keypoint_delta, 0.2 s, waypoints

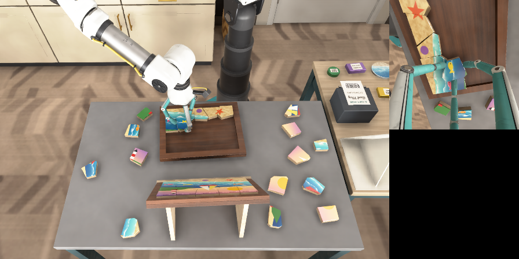R -56 875 622, 0 100 0, -61 0 -79, 45, tips 0 -29 199, 26 14 200, -24 15 199. Base. Camera 1734, -1 83 56, 100 2 0

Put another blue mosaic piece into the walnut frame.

R500500500491500489509500512t500501500i499499500m501499500 B500500500
